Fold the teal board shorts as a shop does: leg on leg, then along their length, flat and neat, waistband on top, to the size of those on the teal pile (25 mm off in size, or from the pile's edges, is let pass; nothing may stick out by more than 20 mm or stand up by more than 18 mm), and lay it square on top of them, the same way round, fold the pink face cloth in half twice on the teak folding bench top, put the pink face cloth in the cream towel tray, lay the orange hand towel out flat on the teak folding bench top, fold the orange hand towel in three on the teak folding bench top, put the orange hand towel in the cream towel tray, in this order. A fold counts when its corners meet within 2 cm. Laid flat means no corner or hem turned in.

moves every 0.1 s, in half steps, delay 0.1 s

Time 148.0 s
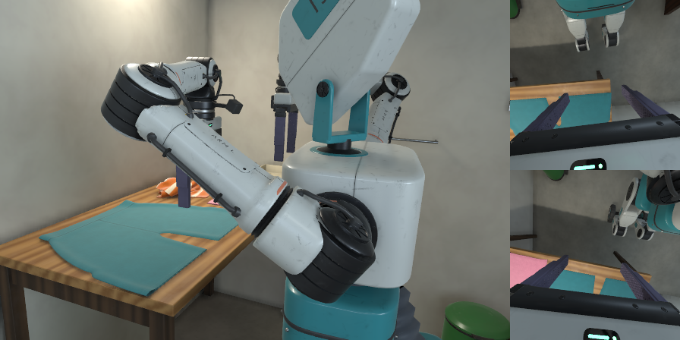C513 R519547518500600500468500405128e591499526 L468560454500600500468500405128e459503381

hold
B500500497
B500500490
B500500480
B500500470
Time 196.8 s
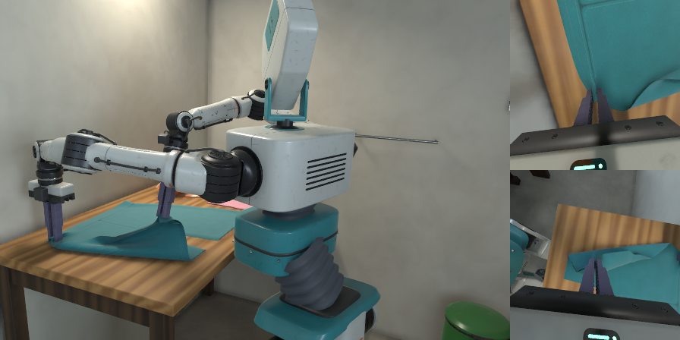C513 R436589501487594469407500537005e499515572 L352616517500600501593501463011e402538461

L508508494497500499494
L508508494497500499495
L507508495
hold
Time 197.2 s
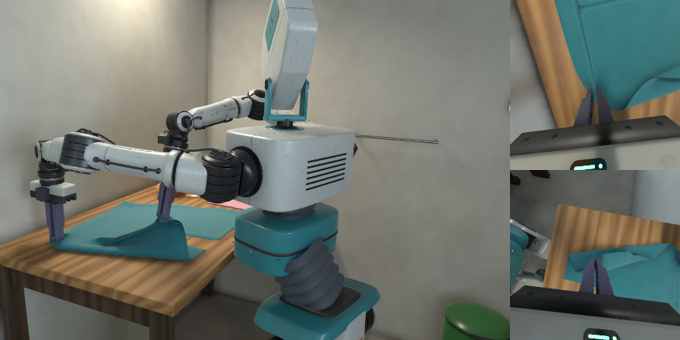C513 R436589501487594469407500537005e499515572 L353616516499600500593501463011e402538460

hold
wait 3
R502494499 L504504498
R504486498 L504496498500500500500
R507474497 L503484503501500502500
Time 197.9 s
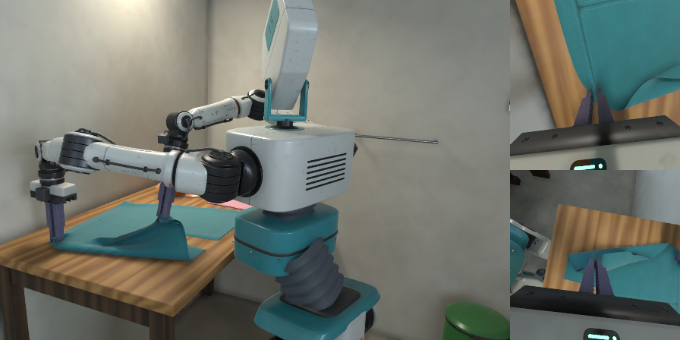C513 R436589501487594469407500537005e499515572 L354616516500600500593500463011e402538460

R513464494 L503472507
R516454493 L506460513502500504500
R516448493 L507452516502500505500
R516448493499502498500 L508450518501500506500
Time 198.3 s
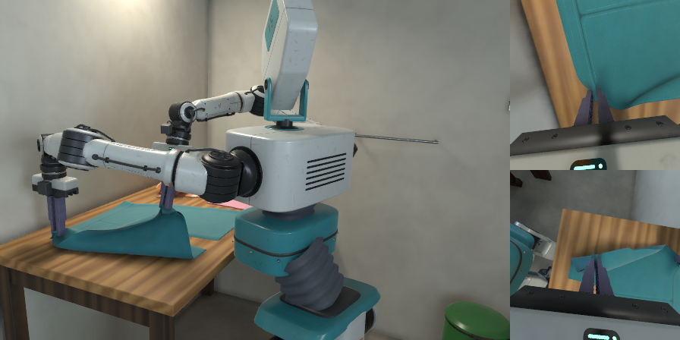C513 R438583500487594469407500537005e501511572 L354612517498600501593502463011e402535458

R515450495 L510452522502500504500
R514452496498500501500 L510454528502500505500
R512454497 L511454530504500509500
R511458500497500499500 L513450536505500511500
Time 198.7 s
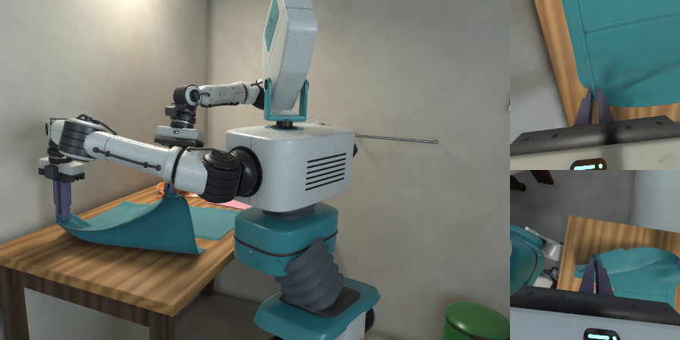C513 R442570499487594468407500537005e505506572 L357600523494600502593507463011e403530459

R512458502497500499500 L518450540504500509500
R511462504 L517452545504500509500
R511464504498500501500 L518454547505500511500
R511466504 L517460545505500511500
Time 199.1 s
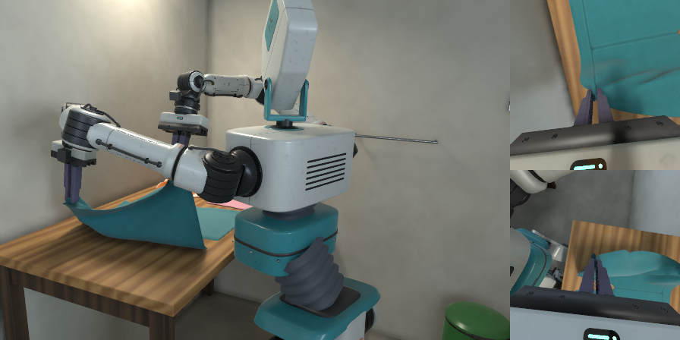C513 R444561499487594467407500537005e507503573 L360589532486599506592515463011e405524461

R512470508498500501500 L518464547505500511500
R509474511e517486508 L517470545505500511500
R510478513498500501500 L518476540505500511500
R513480516495500502500 L516484537504500509500
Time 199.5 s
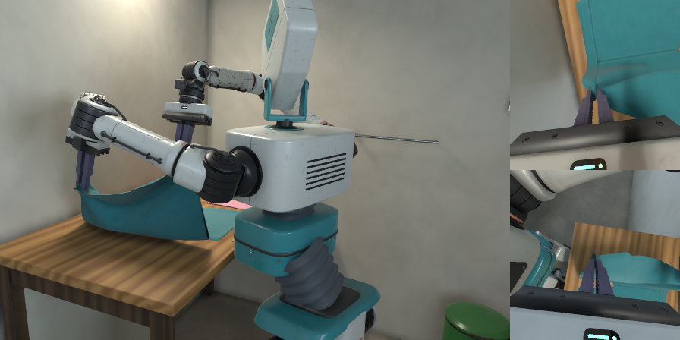C513 R446554500486593466407500538005e511500574 L364581540478597509590523464011e407520466

R516482526492500501500 L513490536504502509500
R519484538490500502500 L513490534504502509500e511486515
R523486547491500504500 L514490531504500509500
R526486554493498503500 L513492529504500509500
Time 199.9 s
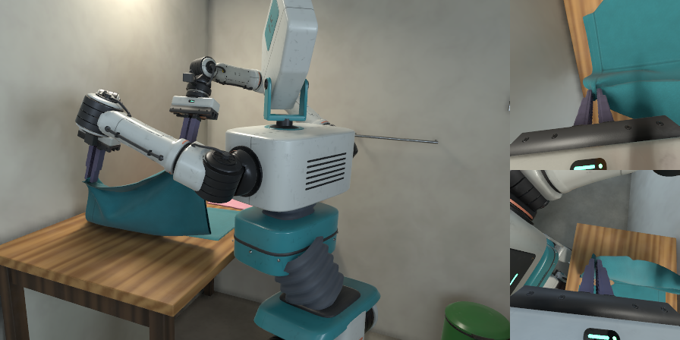C513 R450550507484591461407500538005e516501582 L367578550470595512588532464011e410517470

R526488560492498501500 L511494530504500509500
R527490562490500502500 L510494528504500509500
R527492562490500502500 L513496529504500509500
R526494559492500501500e551522541 L511496530504500509500
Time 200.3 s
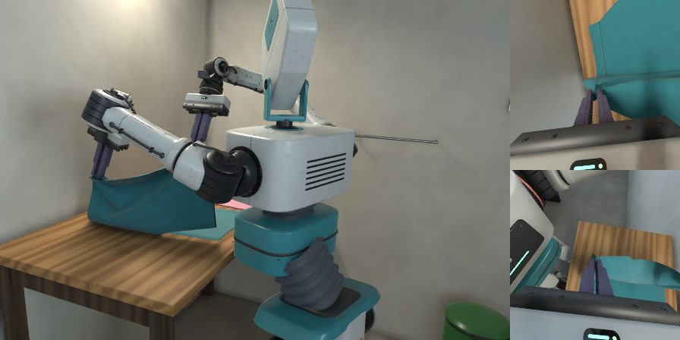C513 R455547518482588455407500537005e527507594 L370576555464592514586538465011e411515473

R524498555493500503500e550522535 L511498530504500509500
R523502553491500504500e548530536 L513502529503500507500
R521506552488500503500e546536535 L514504531503500507500
R521510552488500503500 L511506530503500507500
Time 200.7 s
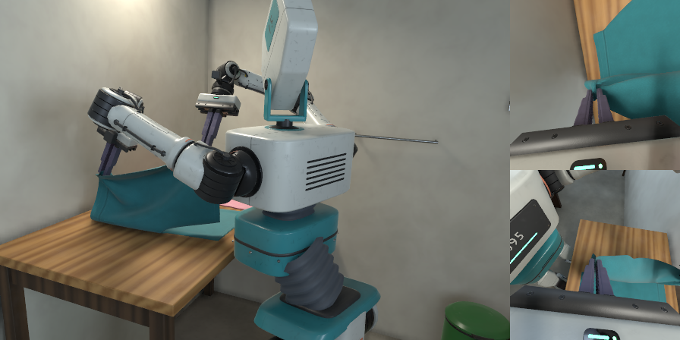C513 R461547532479583448407500538005e538513603 L373576563458589517582546466011e413515477

R521514552490500502500 L511508530503500507500
R520518550491498504500 L512510532503500507500
R520520550489498505500 L513512529503500507500
R520522550488500503500 L512514527503500507500
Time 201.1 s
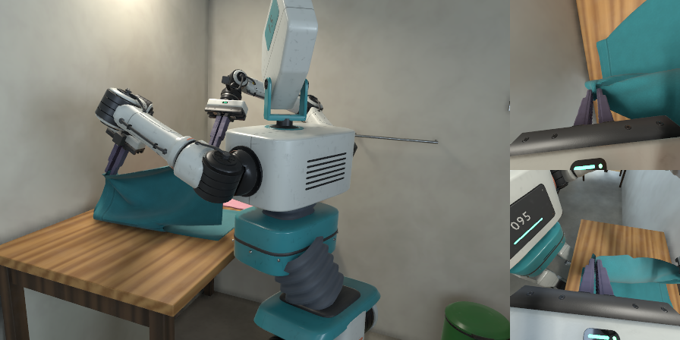C513 R466550544476577441407500537005e548521609 L376578570453586519580551468011e416515483

R521522548488500503500 L511512530503500507500
R520522546491500504500 L510512528502500505500
R517524545491500504500 L511514526502500505500
R517526543491500504500 L510516524502500505500
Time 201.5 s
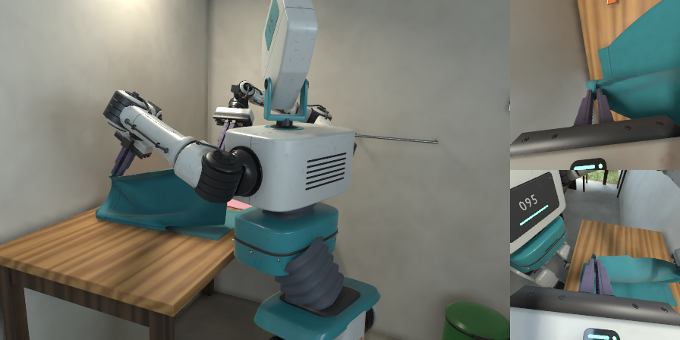C513 R470554553474572435407500537005e558531612 L378580576449584520577555469011e418517488

R517530543491500504500 L509518526
R517534543490500502500e536524502 L509520526502502504500
R518538542490500502500 L510522524502500505500
R518538540493500503500 L510522522502500505500
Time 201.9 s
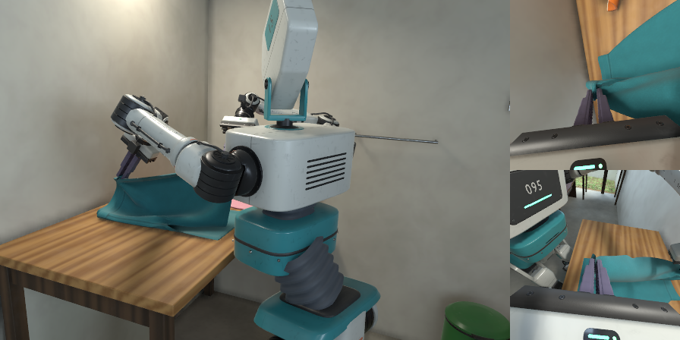C513 R474561564472565429407500537005e565537613 L380585582446581521575558469011e421519493

R517540538493500503500 L508524523
R513542536491500504500 L508526523502500504500
R513544536490500502500 L508524523502500505500
R514544533492500501500 L509524520
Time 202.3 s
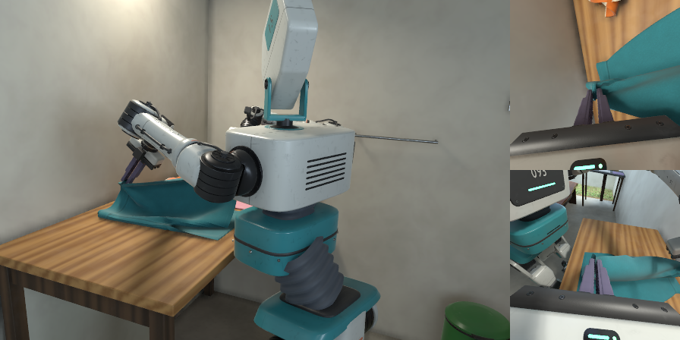C513 R477570573470559425407500537005e571543613 L383590587443579522574561470011e423523498

R514544531493500503500 L509528520
R511546530491500504500 L506528519503500503500
R510548528491500504500 L508530518
R511550526493500503500 L507530516
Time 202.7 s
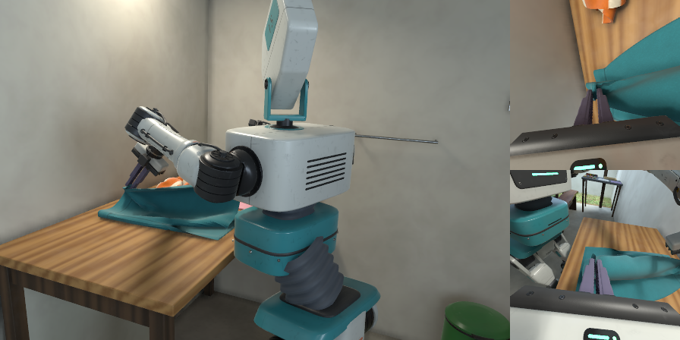C513 R480580580468552421407500537005e574549613 L384596592442578523572563471011e426527503

R510552524493500503500 L507530516
R510552522492500501500 L505528515501500502500
R508552518494500501500e491518500 L505528515
R507552516496500502500e491516500 L505526511
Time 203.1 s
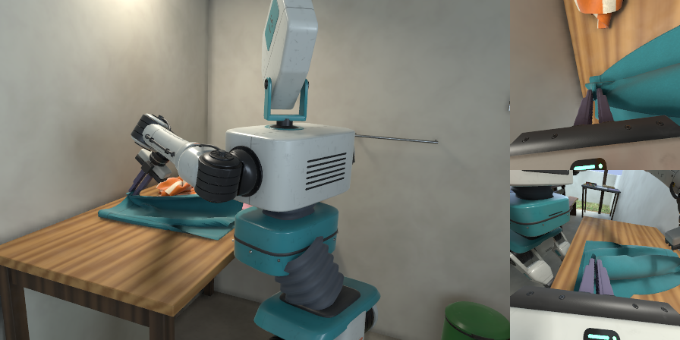C513 R482591585467547418407500537005e574555612 L386602595441577524572563471011e429532506

R507552516496500502500e491516500 L504524509
R506546513 L503520507
R504536509498500501500 L502516505
R502524505 L502510504
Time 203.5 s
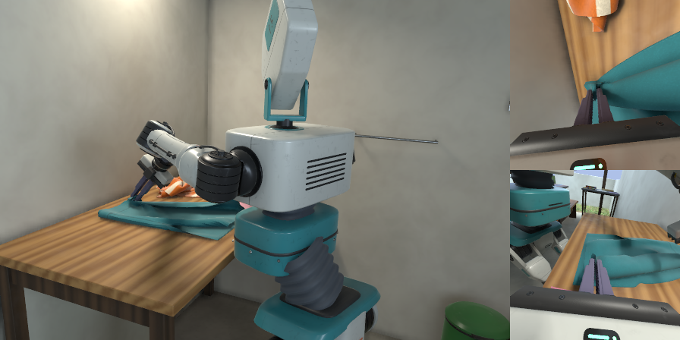C513 R484603589466543416407500537005e572558612 L387608597441577524572564471011e431537509

R500514504 L501506502
R501508502 L500504500
R500502500
hold
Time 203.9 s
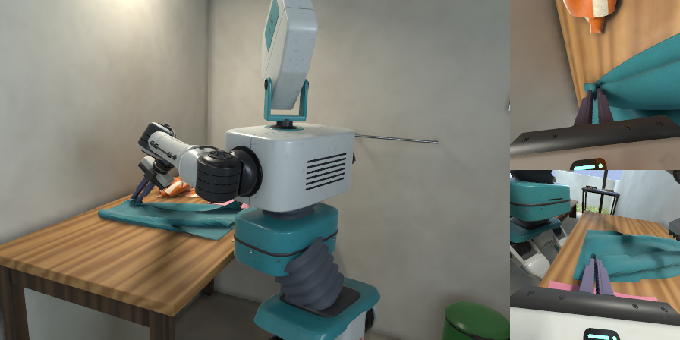C513 R484607590466543416407500537005e571560612 L387610598441577524572564471011e431538510

hold
R498494496498500501500 L497496499
R497486493496500502500 L496492495
R496476486495500502500 L495486489499500498500
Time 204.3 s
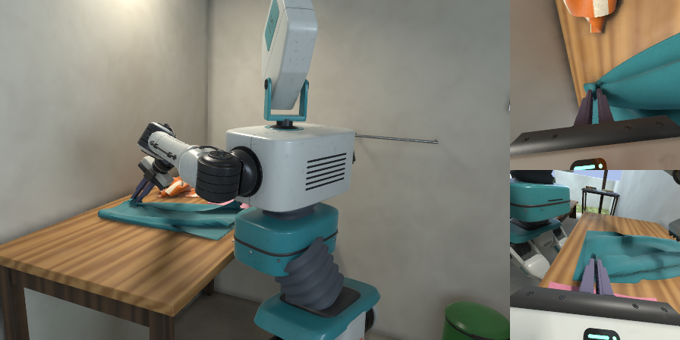C513 R484606589466542416407500537005e571560612 L387609598441577524572564471011e431538509

R493466479495500502500 L493482484498500496500
R488456473493500503500 L491476480498500496500
R486448467489500505500 L490472476498500496500
R486446463489500505500 L489468474498500495500
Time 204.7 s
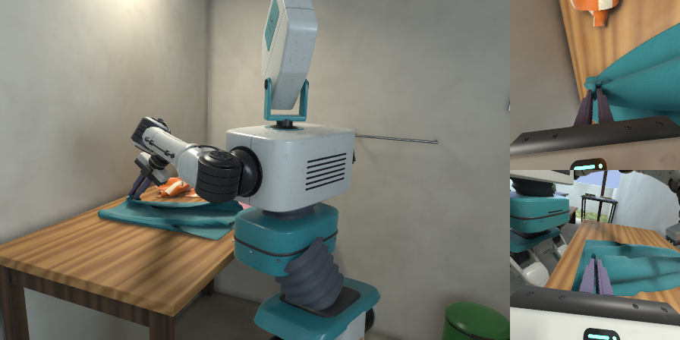C513 R482598584465537414407500537005e572559612 L385605594443579523573562471011e428534506

R485446461489500505500 L488470473498500495500
R485448461487500506500 L486472473497500497500
R484450459487500506500 L487472475497500497500
R483452457488500503500e496492502 L489472474498500495500
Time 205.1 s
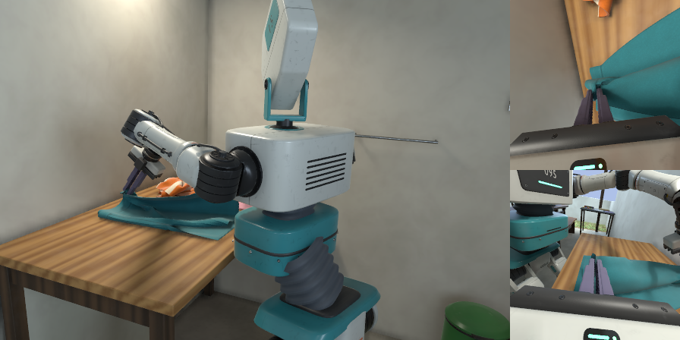C513 R479587577464529411407500537005e573558612 L383599589445581522575559470011e423529500

R483452457488500503500e495492502 L490476472498500495500
R483454455489500505500e496496502 L487476471497500497500
R483458455489500505500 L487478471493500499500
R483458455489500505500 L487476471491500500500
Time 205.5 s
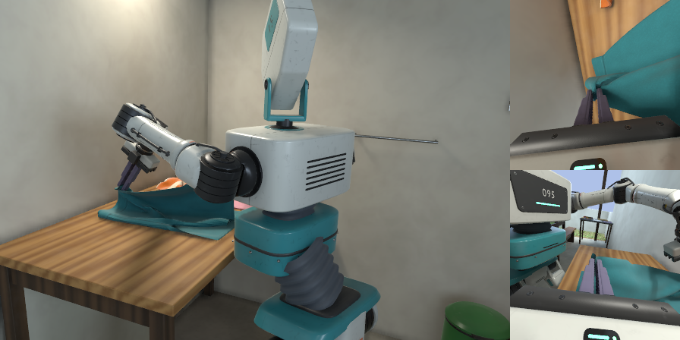C513 R475576566463520409407500537005e573557612 L380593582448583520576556468011e420524495

R482460453491500504500 L487478471491500500500
R480462450491500504500 L487480471491500500500e500480489
R480462450491500504500 L487478471492498501500
R480462450491500504500 L486480469492498501500
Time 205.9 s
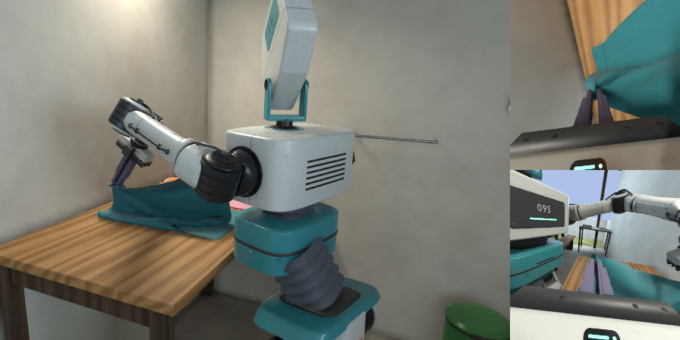C513 R470567555463512408407500537005e570557612 L377588575448584514576554464011e419521492

R479464448491500504500 L488480468491500500500
R479466446491502504500 L489482470491500500500
R479468446489502505500 L489482470490500502500
R479470446489500505500e470504500 L487482471490500502500
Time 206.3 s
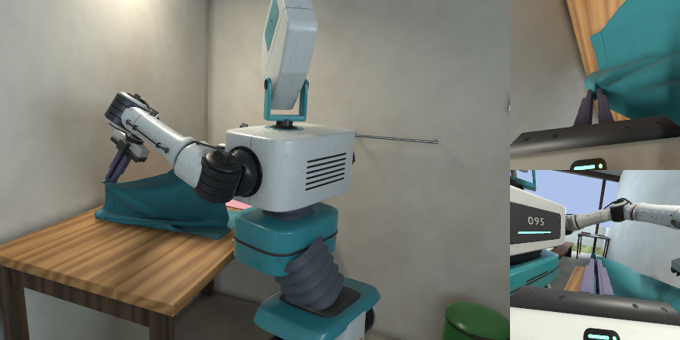C513 R465559543462505407407500538005e566558613 L374583568447585509576551461011e418518489

R478472449491500504500 L488484473491500500500
R483478455493500503500 L489488474494498501500
R487484464495500502500 L491490480494498501500
R491488475496500502500 L496494486
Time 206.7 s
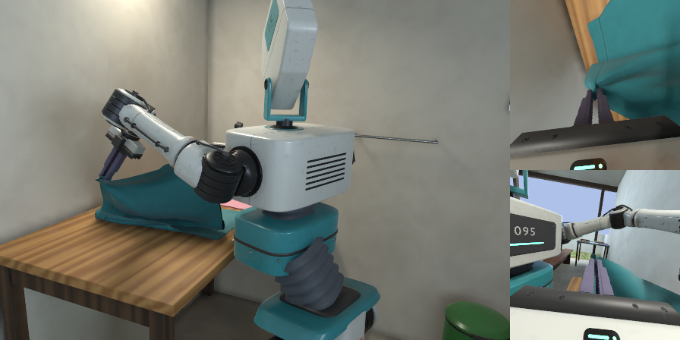C513 R461553532463498407407500537005e560560613 L372580562447585503576550458011e418516486

R493492484 L499496492498500501500
R497496493498500501500 L498498496
hold
hold
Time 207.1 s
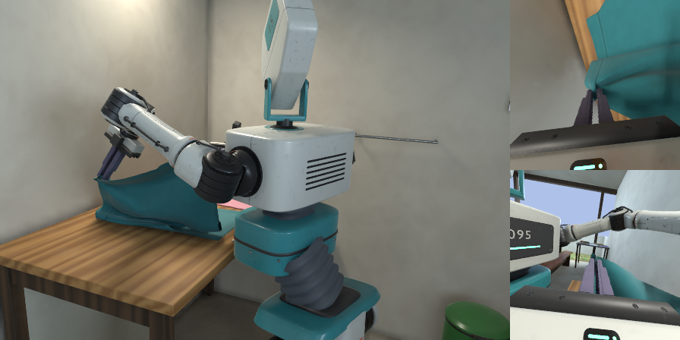C513 R460552529463496407407500537005e557560612 L371579561447585502576549458011e417515485

R500500500
hold
hold
hold
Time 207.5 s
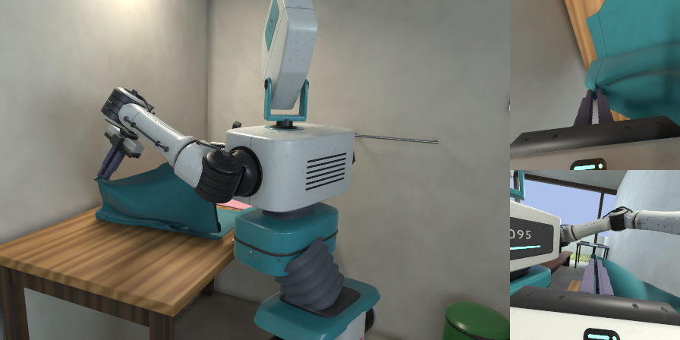C513 R460552529463496407407500537005e557561612 L371580561447585502576549458011e417515485

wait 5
R498498495 L498498495497500499500
R497498488 L496496491494500501500
R494498481498500501500 L491494484492498501500
R490498476496502502500 L488490477487498501500
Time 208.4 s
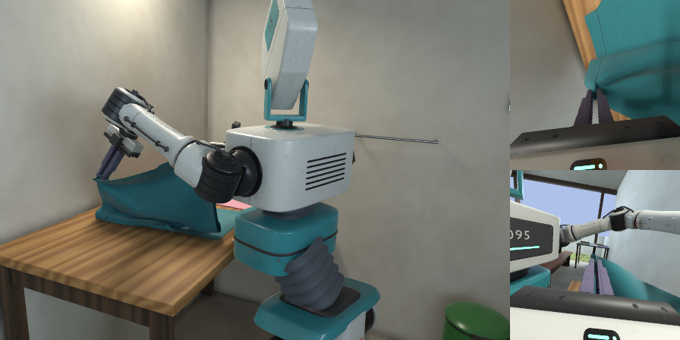C513 R459552528463496407407500537005e556561612 L371579560447585500576548457011e418515486

R488498468 L485486471482498499500
R486496463496500502500 L486484467478496501500
R487496466496500500500 L487488471481498502500
R488496473496500500500 L487490475485498500500
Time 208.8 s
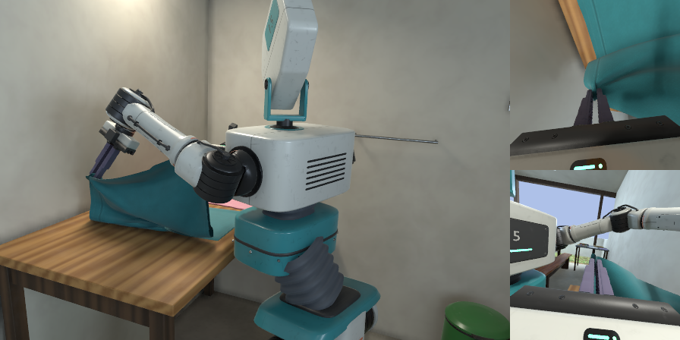C513 R456551520463493408407500537005e551563611 L368576553447584487577542452011e419515488

R493498479 L492492482489498500500
R495500489 L495494489492500501500
R499500494 L498496495496500502500
hold
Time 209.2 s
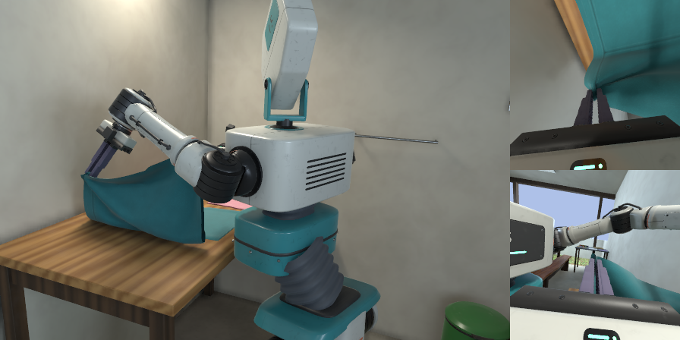C513 R455551516462492408407500538005e548564610 L366575549447582480577538449011e420515490

hold
hold
hold
hold
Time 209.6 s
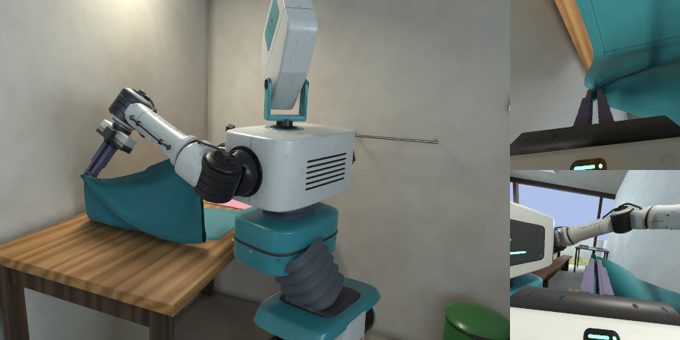C513 R455551516462492408407500538005e548564610 L366575549447582480577538449011e420515490

hold
hold
hold
hold
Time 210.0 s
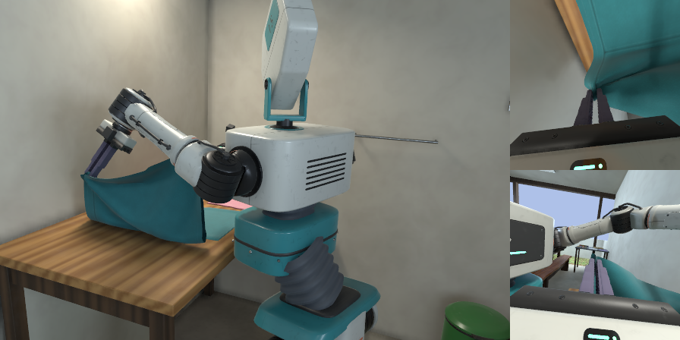C513 R455551516462492408407500538005e548564610 L366575549447582480577538449011e420515490

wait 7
R502502504 L501500502502498499500
R503506507 L502502505504494500500
R504514514 L505506511508490503500
R508520518 L505508515511486504500
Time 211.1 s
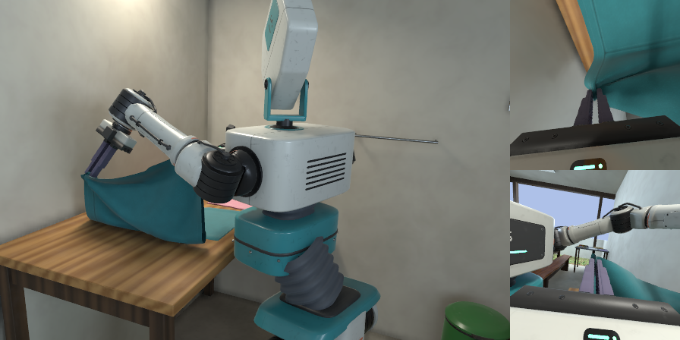C513 R455552517462492408407500538005e548565610 L366575550447583481578539452011e420516490

R511524526e522508501 L506510519512482503500
R512530532e525506502 L511514521515478504500
R513532534e524508500 L512516523518476505500
R514532533e526510500 L511516526518476505500
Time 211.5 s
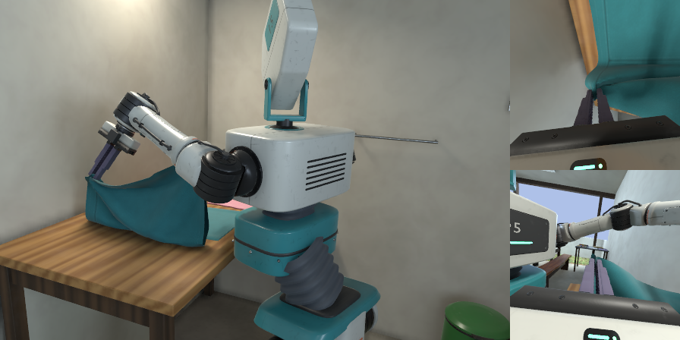C513 R457557523462492408407500538005e553566611 L368577554447583481583545467011e422518494

R514532533 L510516524518476505500
R513532536 L512518523519476505500
R513530536 L512516523519476505500
R513530536501500502500 L514516522518476505500
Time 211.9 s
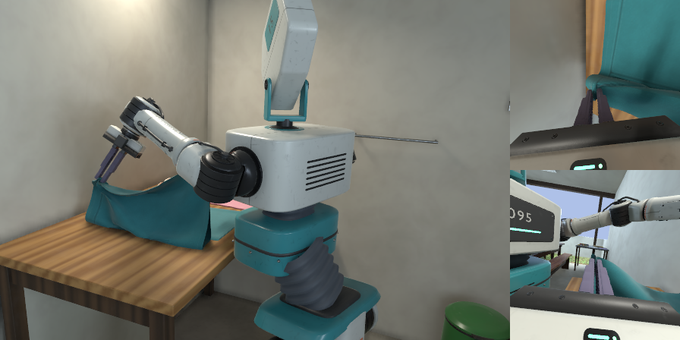C513 R460563529462491408407501538005e559569610 L370581559448583482585551487011e424521498

R515530535 L514518522518476505500
R515528535 L512518523519476503500
R513528536502498499500 L512518523519476503500
R513528536504498498500 L512520523519476505500
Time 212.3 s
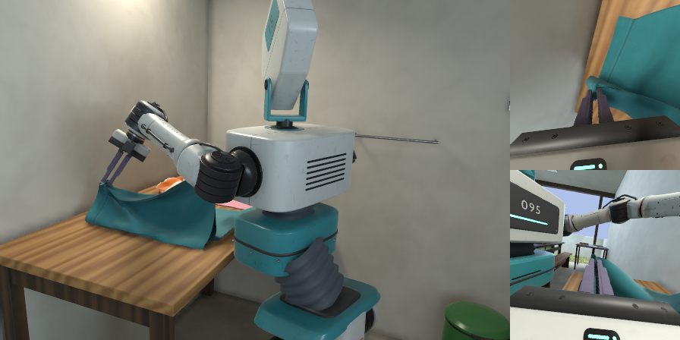C513 R463570537462491408407500538005e563571610 L373585564448584484584554511011e427524502

R515528535504500498500 L514520522521478504500
R515528535505500498500 L514518522522478501500
R515526535505500498500e514488503 L516520521522478501500
R514528537505500498500 L516522521520478502500
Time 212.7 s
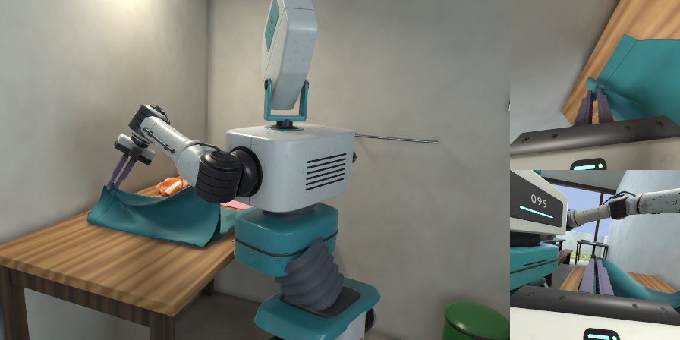C513 R467577546463495407407500538005e566571610 L377589569449585489577551537011e428526504

R514526537505500498500 L515522520520478502500
R514526537505498498500 L516522521520478502500
R514528537505500498500 L516520521521478504500
R516528537505500498500 L516522521521478504500
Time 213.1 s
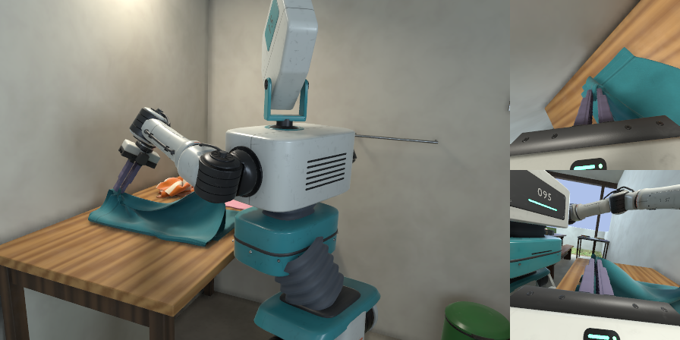C513 R470582554462499407407500538005e569569610 L380594573449586493570546555011e428528505

R517528538507500497500 L516522521522478501500
R515530539509500496500 L516522521522480499500
R515530539510500498500 L516520521522480499500
R515530539510500498500 L517522519522480499500
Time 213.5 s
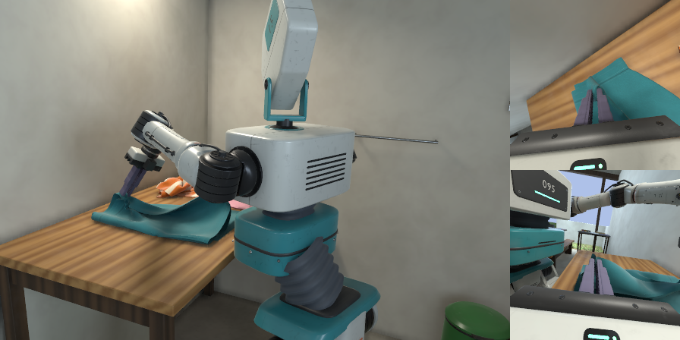C513 R474590564462505408407500538005e570569610 L384599579449586499557534575011e428530506

R515530539509498496500 L517522519521480498500
R516530537509498496500 L515520520519480498500
R514526531509500496500 L514518518517484499500
R509520526507500497500 L512514512513488499500
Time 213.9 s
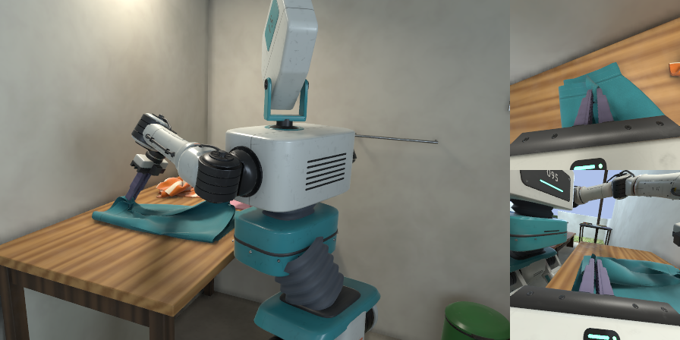C513 R477596571463512408407500537005e570568610 L387603582449586504545522586011e429532506

R506514519505500498500 L506508508508492499500
R505508511 L505506507504496500500
R502504505 L503504503503498501500
hold
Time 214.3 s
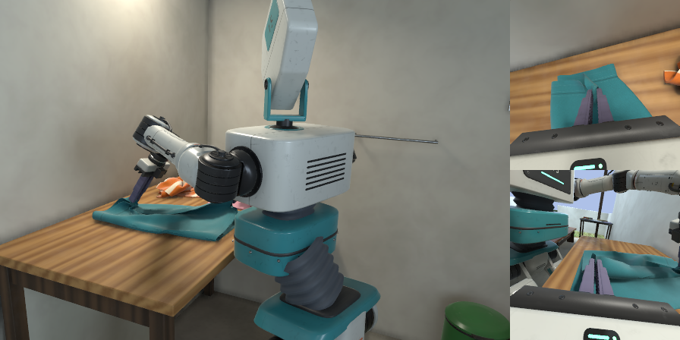C513 R479600577463517409407500537005e570568610 L389606585449586508538514592011e429533507

hold
hold
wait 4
R503500501 L500500504500502500500
R504502505 L501500508498508501500
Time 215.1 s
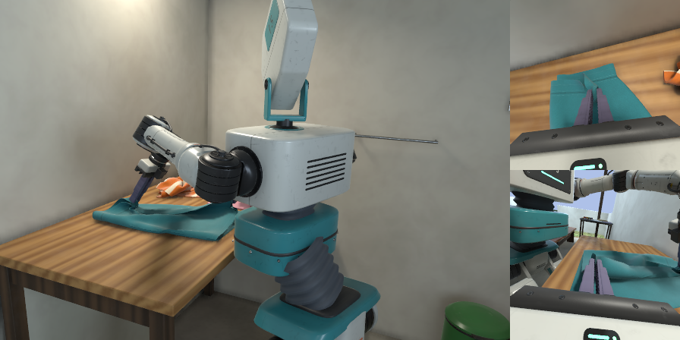C513 R479600577463517409407500537005e570568610 L389606585449586508537514592011e429533507

R507504510e501492502 L501502513496514502500
R508504514 L499502518495518502500
R508504514502500499500 L499502522495522504500
R508506514 L501500522495522504500
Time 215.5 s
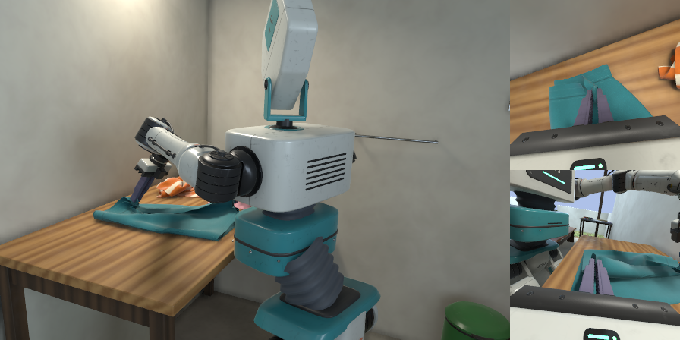C513 R480601579463517409407500537005e570567610 L389607589449585511547518586011e430534508

R507504510 L500500515497516503500
R505502507500500500515 L500500509498508501510
L500500504498504501509
L501500502500502500500
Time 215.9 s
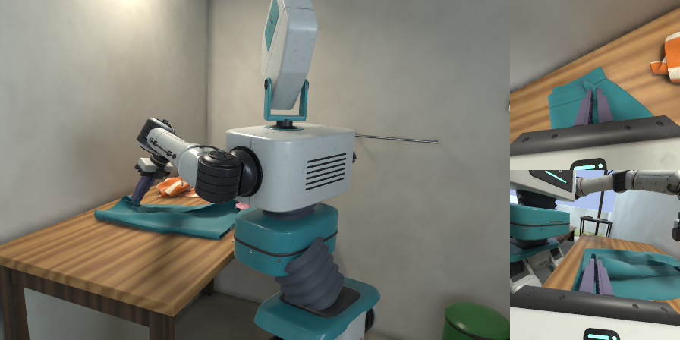C513 R482601581463518409407500538005e570567610 L389607592449585514555520581011e431535509

hold
hold
hold
hold
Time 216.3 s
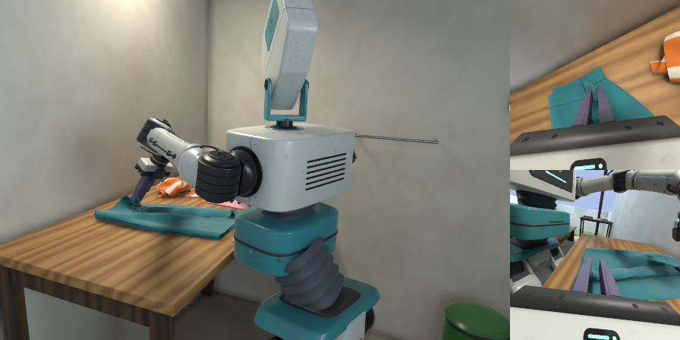C513 R482601581463518409407500538020e571567610 L389607592449585514556520580020e431535509

hold
R500500500500500500515 L500500500500500500515
hold
hold
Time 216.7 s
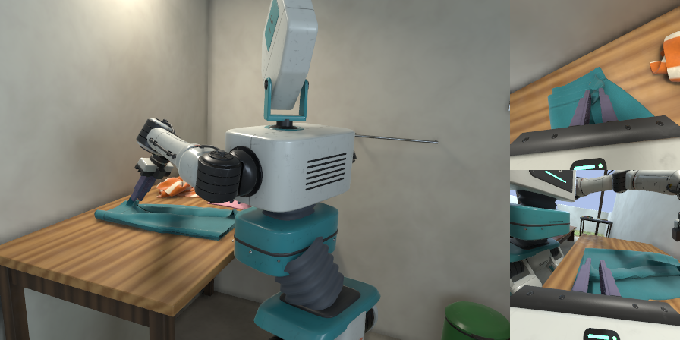C513 R482601581463518409407500538020e571567610 L389607592449585514556520580020e431535509

hold
hold
hold
hold
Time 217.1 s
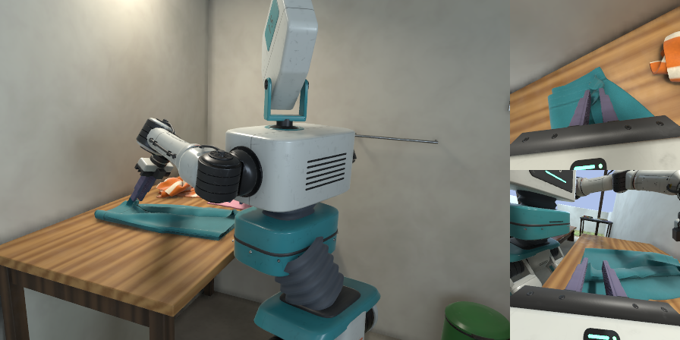C513 R482601581463518409407500538035e571567610 L389607592449585514556520580032e431535509

hold
R500500500500500500525 L500500500500500500515
hold
hold
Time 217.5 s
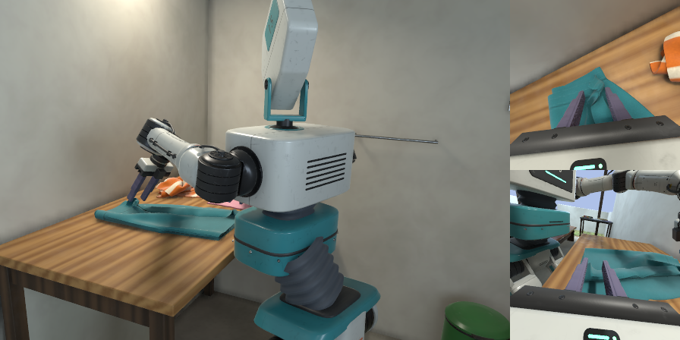C513 R482601581463518409407500538035e571567610 L389607592449585514556520580050e431535509

hold
hold
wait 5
R497498499502500499500
R496494495505500498503
